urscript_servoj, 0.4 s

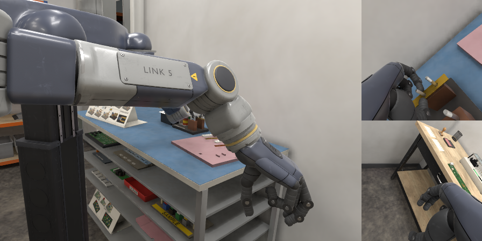R joints 65 97 -94 113 64 -60 58, 492 -239 175, 1 -1 -100, 100 0 1, 49, tips 15 14 125, 24 79 126, 6 78 125, -10 40 66, -21 40 60. L joints 68 54 39 55 5 -74 -57, 231 800 73, 8 10 -99, -71 -70 -13, 4, tips 18 -33 107, 20 -59 109, 6 -45 63, -11 -43 56, -22 -42 51. Torso joints 619. Base. Camera 411 -642 428, -19 95 -25, 98 20 4
servoj([1.1306, 1.6981, -1.6457, 1.9681, 1.1146, -1.0478, 1.0057]) # right
rq_move(125) # right
set_thumb([0.015, 0.014, 0.125]) # right
set_index([0.024, 0.079, 0.126]) # right
set_middle([0.006, 0.078, 0.125]) # right
set_ring([-0.010, 0.040, 0.066]) # right
set_little([-0.021, 0.040, 0.060]) # right
servoj([1.1879, 0.9484, 0.6737, 0.9614, 0.0880, -1.2950, -0.9924]) # left
rq_move(244) # left
set_thumb([0.018, -0.033, 0.107]) # left
set_index([0.020, -0.059, 0.109]) # left
set_middle([0.006, -0.045, 0.063]) # left
set_ring([-0.011, -0.043, 0.056]) # left
set_little([-0.022, -0.042, 0.051]) # left
set_torso([0.619])
set_base([0.000, 0.000, 0.0000])

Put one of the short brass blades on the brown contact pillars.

servoj([1.1289, 1.6982, -1.6459, 1.9675, 1.1142, -1.0485, 1.0066]) # right
rq_move(124) # right
set_thumb([0.015, 0.014, 0.124]) # right
set_little([-0.022, 0.040, 0.059]) # right
servoj([1.1881, 0.9490, 0.6732, 0.9605, 0.0906, -1.2977, -0.9966]) # left
rq_move(223) # left
set_thumb([0.019, -0.028, 0.108]) # left
set_index([0.021, -0.066, 0.109]) # left
set_middle([0.006, -0.045, 0.065]) # left
set_ring([-0.011, -0.043, 0.058]) # left
set_little([-0.022, -0.042, 0.052]) # left
set_base([0.000, 0.000, -0.0005])
